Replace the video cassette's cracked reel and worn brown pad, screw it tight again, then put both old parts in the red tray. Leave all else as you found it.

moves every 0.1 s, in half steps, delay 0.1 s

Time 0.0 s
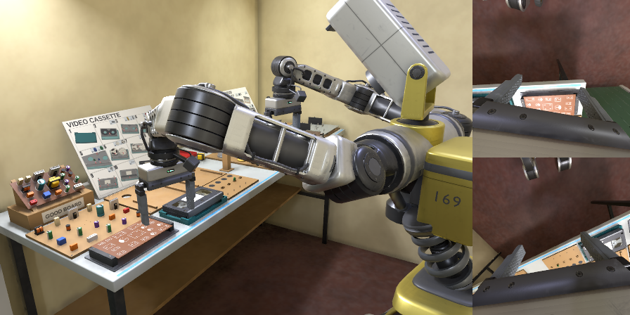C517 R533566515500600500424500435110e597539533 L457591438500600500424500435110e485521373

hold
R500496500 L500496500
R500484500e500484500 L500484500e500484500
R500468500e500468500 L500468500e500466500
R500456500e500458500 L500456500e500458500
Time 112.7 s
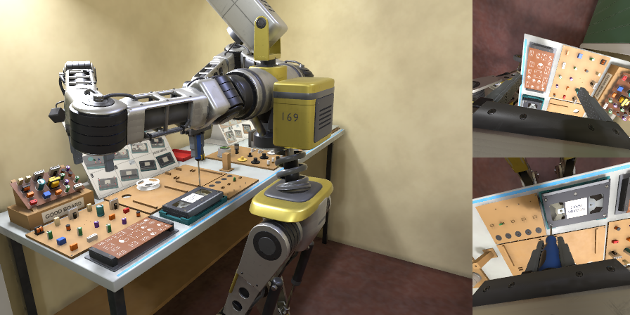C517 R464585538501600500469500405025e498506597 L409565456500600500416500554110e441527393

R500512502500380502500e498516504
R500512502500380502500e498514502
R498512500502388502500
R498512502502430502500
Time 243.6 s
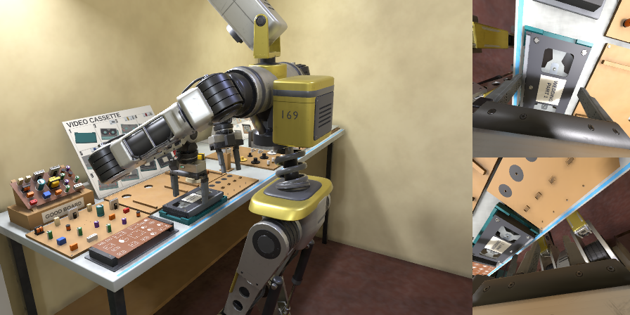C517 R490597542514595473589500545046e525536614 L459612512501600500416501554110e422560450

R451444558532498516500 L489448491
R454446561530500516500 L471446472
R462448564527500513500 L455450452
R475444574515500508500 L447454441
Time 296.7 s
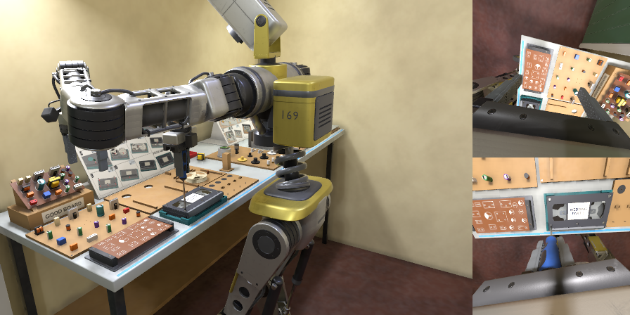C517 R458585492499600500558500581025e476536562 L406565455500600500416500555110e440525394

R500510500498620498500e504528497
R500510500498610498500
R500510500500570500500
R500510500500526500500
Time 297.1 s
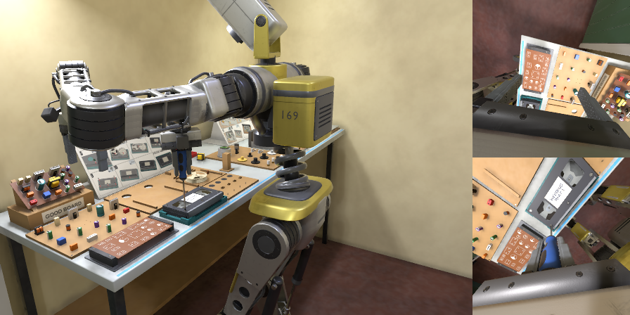C517 R458585492499600501598501521025e476540561 L406565455500600500416500554110e440525394

hold
hold
R500502500
R500496500500494498500
R500494500500452498500
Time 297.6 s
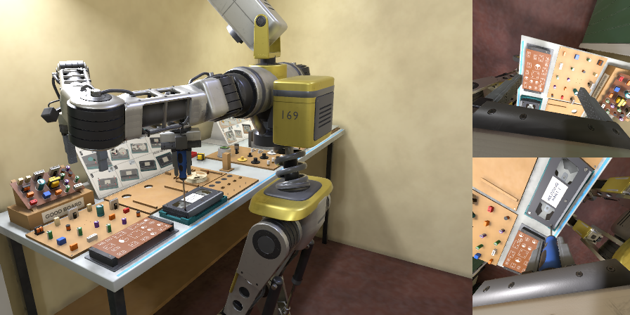C517 R458585492500600500598500520025e476540561 L406565455500600500416500554110e440525394

R500496500500406500500
R502500500500388500500
R500500500498384500500
R500500500498384500500
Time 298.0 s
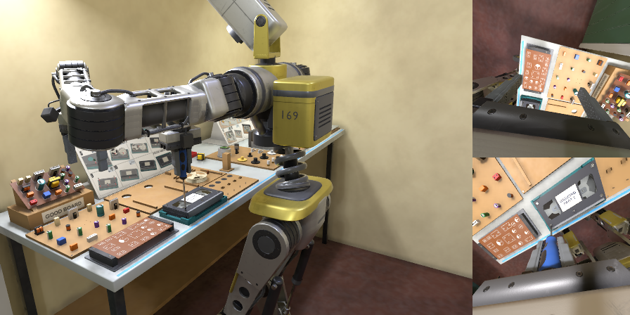C517 R458584492500600500562500578025e476536561 L406565455500600500416500554110e440525394

R500500500500384500500
R500500500500384500500
R500500500500384500500e500494502
R500498502500384500500
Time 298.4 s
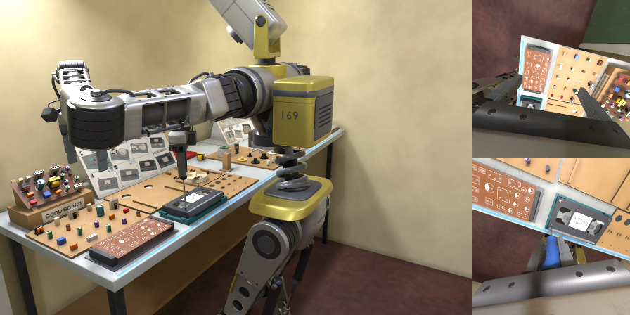C517 R458584492500600500478500598025e476534562 L406565455500600500416500554110e440525394

R500498502500382500500
R500500500500382500500
R500500500500384500500
R500500500498384500500
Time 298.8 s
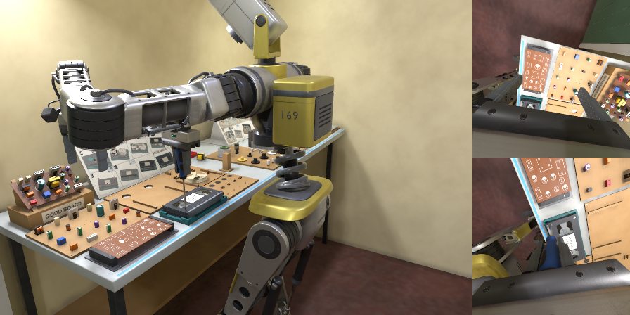C517 R458584492500600500410500544025e475531562 L406565455500600500416500555110e440525394

R500500502498384500500
R498500502500384500500
R498500500500384500500
R498500498500382500500e500500500
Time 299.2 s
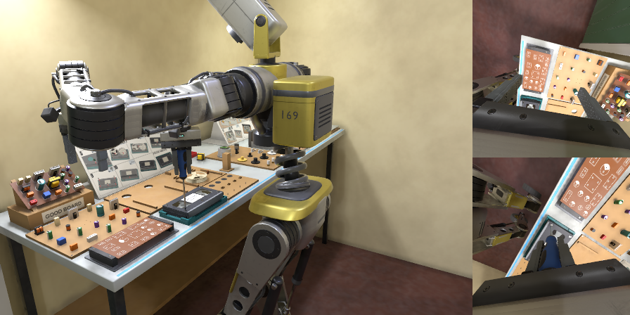C517 R458584492500600500409500457025e475529562 L406565455500600500416500554110e440525394

R500500500500382500500
R500500500500384500500
R500500498500384500500
R500500498500384500500
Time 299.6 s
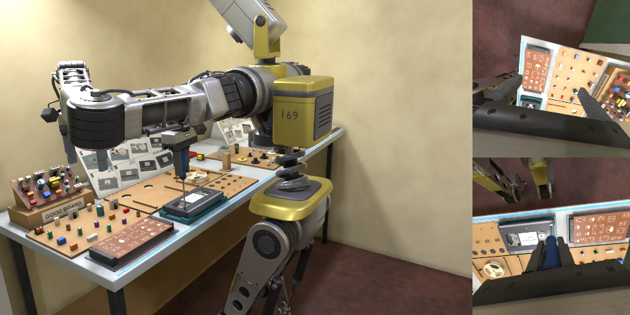C517 R457584492500600500477500403025e475528562 L406565455500600500416500554110e440525394

R500500500500384500500
R500500500500384500500
R500502500500392500500
R500506500500432500500
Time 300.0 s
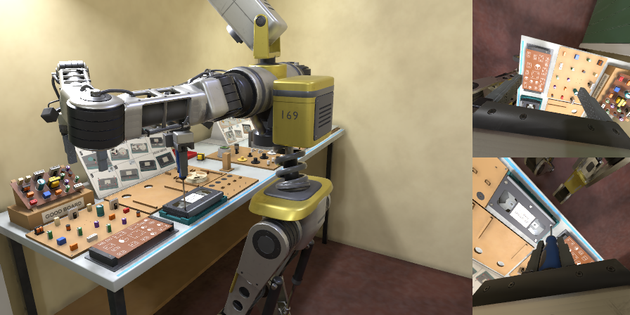C517 R458584492500600500561500420025e475527562 L406565455500600500416500554110e440525394

R500512500500484500500
R500510500500546502500
R500510500500596500500e500516498
R498510502500616500500
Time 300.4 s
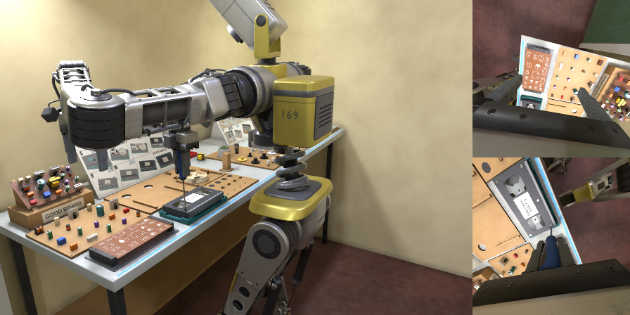C517 R458585492500600500556500417025e475528562 L406565455500600500416500555110e440525394

R498510502500618500500
R500510502500618500500
R500512502500620500500
R502510502500620500500
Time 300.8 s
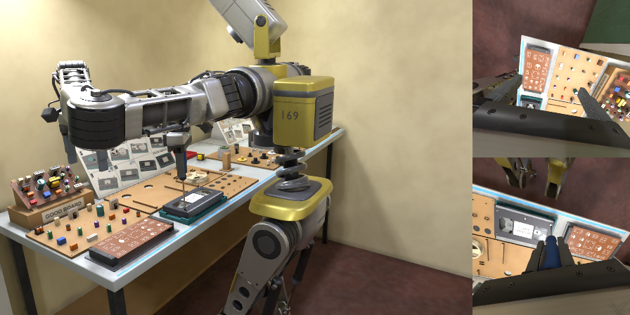C517 R457585492500600500482500402025e475529562 L406565455500600500416500554110e440525394

R502510504500620500500e502520500
R502510502500620500500
R502510502500620498500
R502510502500620498500
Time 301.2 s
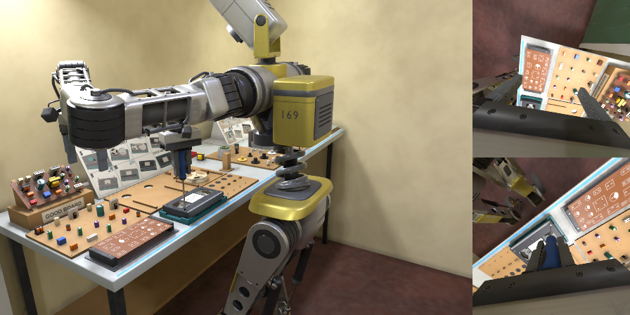C517 R458585492499600500407499463025e476532562 L406565455500600500416500555110e440525393

R502510500500618498500
R502510500500618498500
R502512500500620498500
R502512500500620498500
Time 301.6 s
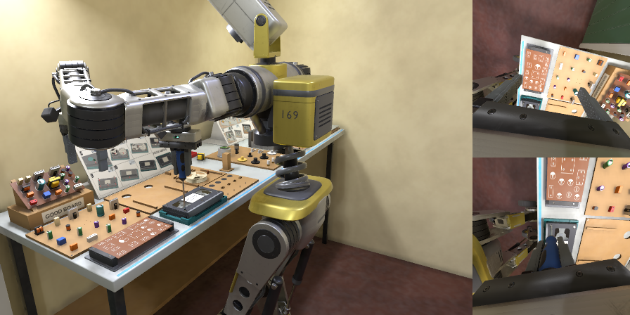C517 R458585492499600500413499549025e476533562 L406565455500600500416500555110e440525393

R502512500500620500500e504524502
R502512500500620500500e504528500
R502510500498620498500
R500510500498620498500
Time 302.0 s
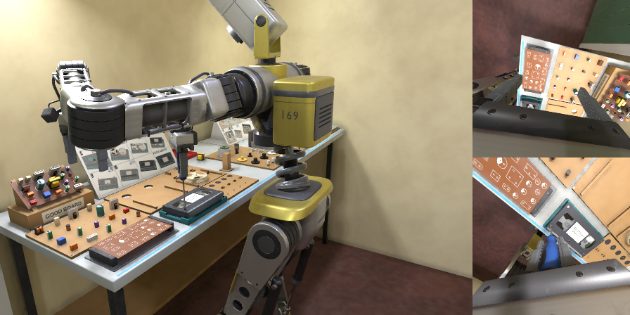C517 R458585492499600500485499599025e476537562 L406565455500600500416500554110e440525394

R500510498498618500500
R500510498500618500500e502512498
R500510498500620500500e500498500
R498510500498620500500e502502504
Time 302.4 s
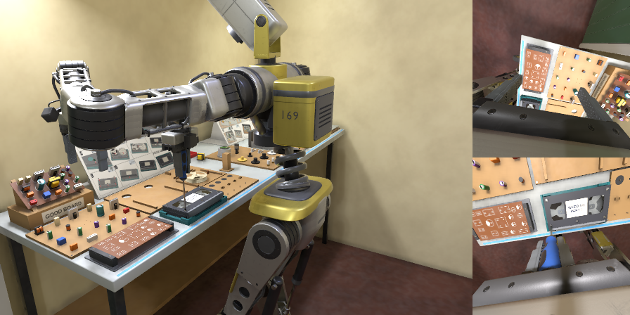C517 R458585492500600501567500574025e476538561 L406565455500600500416500554110e440525394

R498510500498612500500
R498510500498570500500
R498510500500526500500
hold
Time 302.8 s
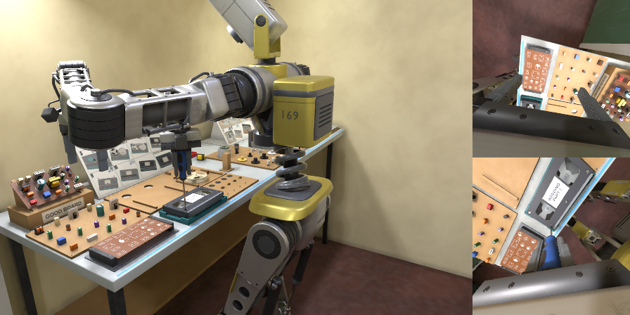C517 R458585492500600501598500519025e476539561 L406565455500600500416500555110e440525394

R500510500
hold
R500502500
R500496500498494500500
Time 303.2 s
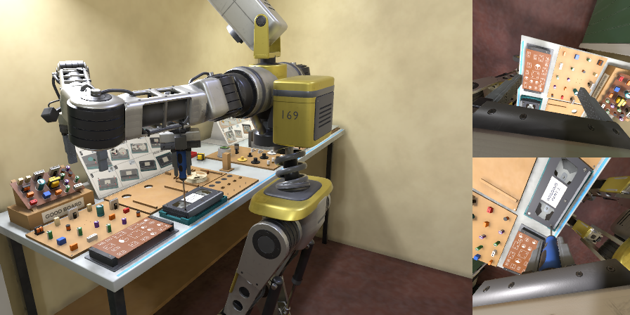C517 R458585492500600501598500519025e476539561 L406565455500600500416500554110e440525394

R500494500498452500500
R500496500500406500500
R500500500500388502500
R500500500500384500500
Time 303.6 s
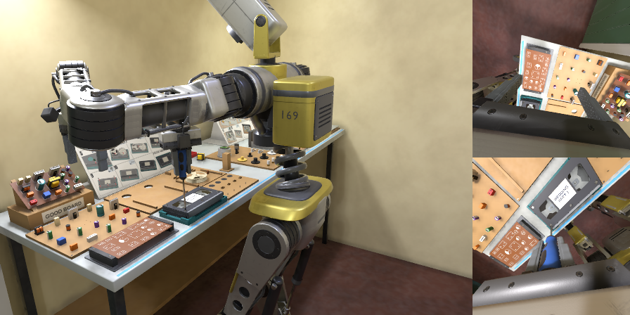C517 R458584492500600500579500562025e476536561 L406565455500600500416500554110e440525394

R500498500500384500500
R500500500500384500500
R502500500500384500500
R500500500500384500500
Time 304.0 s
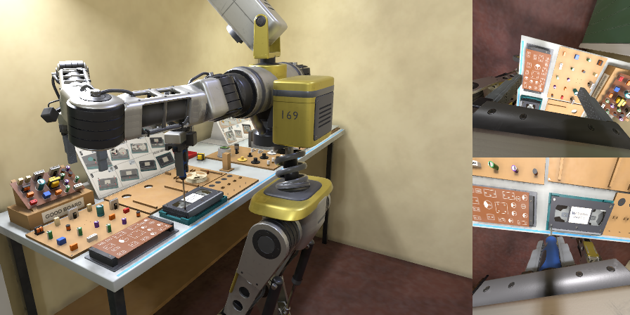C517 R458584492500600500501500600025e476533562 L406565455500600500416500554110e440525394

R500500502500382500500
R500500502500382500500e500500500
R500500500500384500500
R500500500500384500500
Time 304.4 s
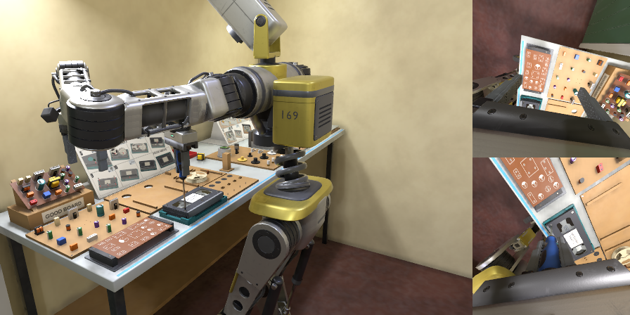C517 R458584492500600500422500563025e475532562 L406565455500600500416500555110e440525394

R500500500500384500500
R502500500500384500500
R500500500500384500500
R498500500500382500500
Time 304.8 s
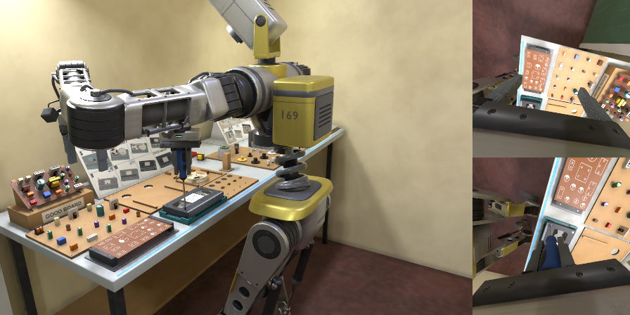C517 R458584492500600500402500479025e475530562 L406565455500600500416500555110e440525394

R498500500500382498500
R498500500500384498500
R500500500500384500500
R500500500500384500500
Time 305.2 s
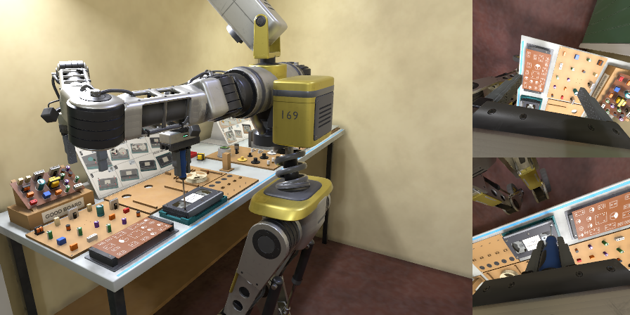C517 R457584492500600500455500411025e475528562 L406565455500600500416500554110e440525394

R500500500500384500500
R498500500500384500500
R500500500500382500500e500500500
R500500500500390500500
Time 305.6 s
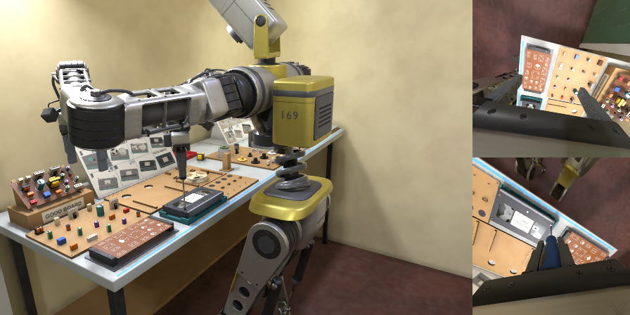C517 R457585492500600500542500409025e475527562 L406565455500600500416500554110e440525394

R500510500500434500500
R500520502500486500500
R500518502500546500500
R500520502500594500500
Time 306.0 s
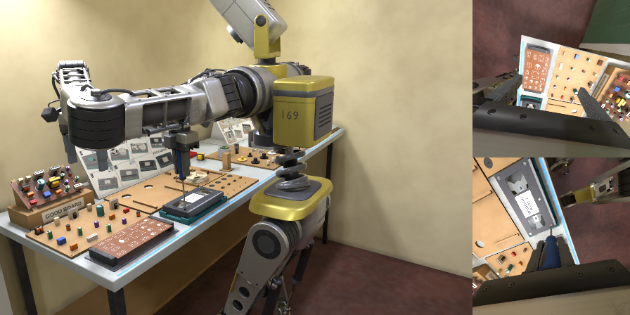C517 R457585492500600500570500428025e475527562 L406565455500600500416500554110e440525394

R500520502500614500500
R500520502500620500500e502520502
R500520502500620500500e502526500
R500520500500620500500
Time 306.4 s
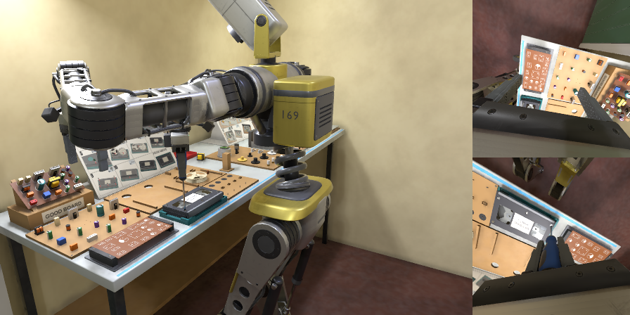C517 R457585492500600500492500400025e475529562 L406565455500600500416500554110e440525393

R502520500500620500500
R502520502498620500500
R502520502498618500500
R500518500498618498500
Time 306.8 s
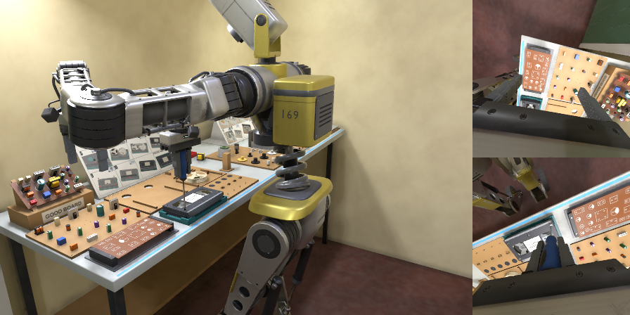C517 R458585492499600500417499444025e475531562 L406565455500600500416500555110e440525393

R500518500500620498500
R500518500500612500500
R502518500500570500500
R500518502498526500500
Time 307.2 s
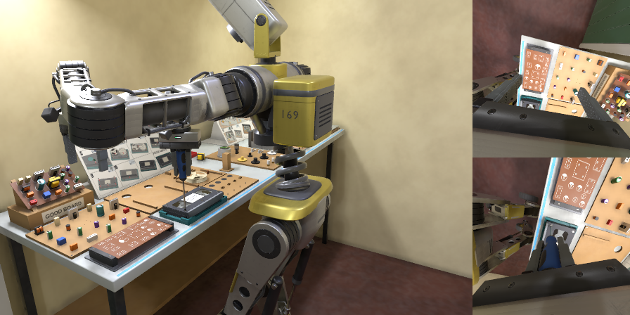C517 R458585492500600500402499522025e475532562 L406565455500600500416500554110e440525393

hold
hold
R500518500500552500500
R500518500500602500500e502526496
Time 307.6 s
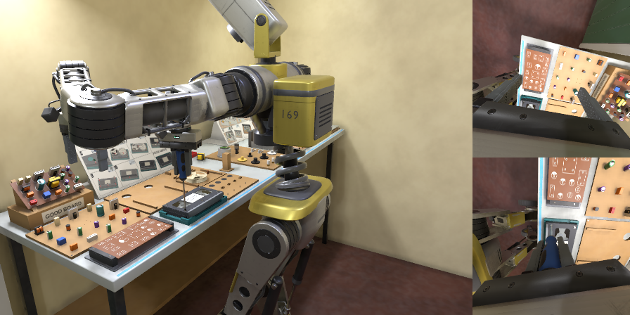C517 R458585492500600500405500532025e476533562 L406565455500600500416500554110e440525393

R500518500500616500500
R500518500500618500500
R500518500500620500500
R502518502498620500500
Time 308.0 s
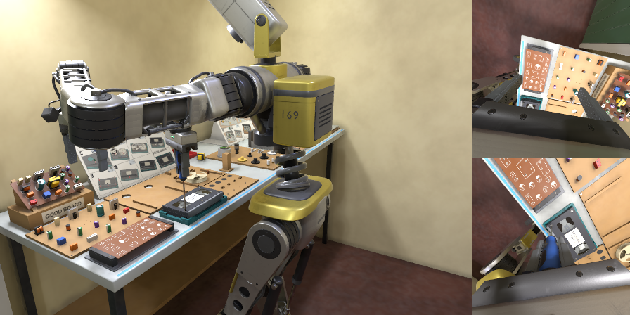C517 R458585492499600500463499593025e476536561 L406565455500600500416500554110e440525393

R500518502498620500500
R498500500502476500500
R498500498502424498500
hold
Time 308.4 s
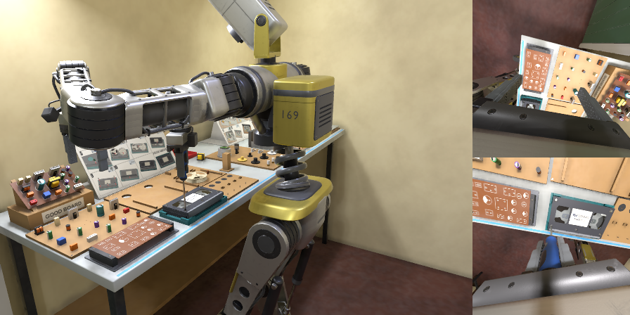C517 R458585492499600501492499600025e476536561 L406565455500600500416500554110e440525393

hold
hold
R500508500
R500516498500508500500
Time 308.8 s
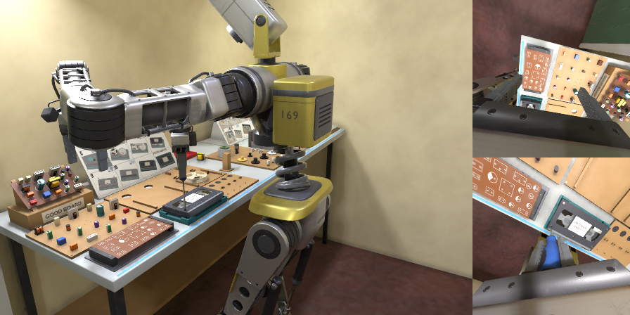C517 R458585492500600501485499599025e476536561 L406565455500600500416500554110e440525394

R500518498500546500500
R500518500498588500500
R498518502498608500500e506532501
R498518502498604500500
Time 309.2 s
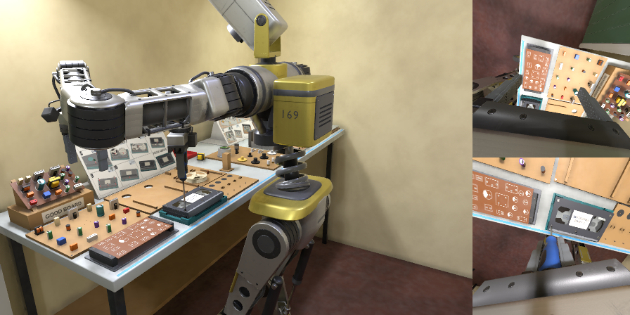C517 R458585492499600501529500596025e476538561 L406565455500600500416500555110e440525393

R498518500500564500500
R500518500500524500500
hold
hold
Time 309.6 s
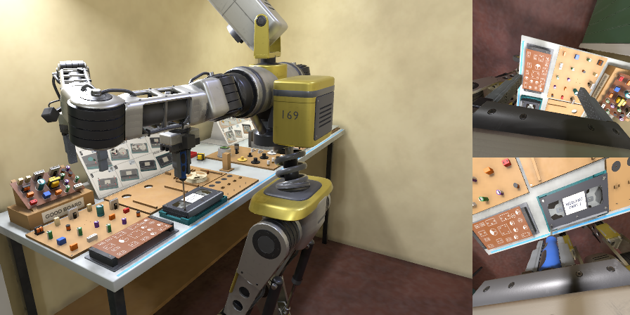C517 R458585492499600501563500578025e476540560 L406565455500600500416500554110e440525393

R498512502500486500500
R500506502500472500500
R500500502500480500500
R500494502e498484502
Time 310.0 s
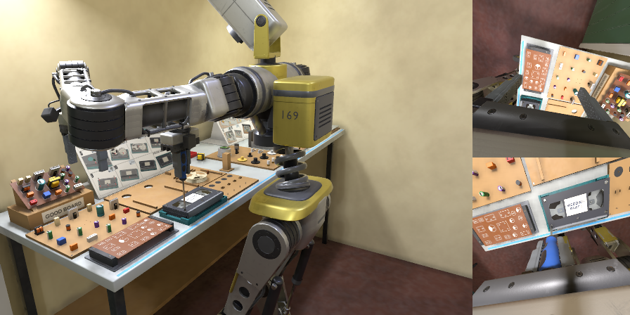C517 R458585492499600500553500585025e476539561 L406565455500600500416500554110e440525393

Re498484502
R500496500
hold
hold
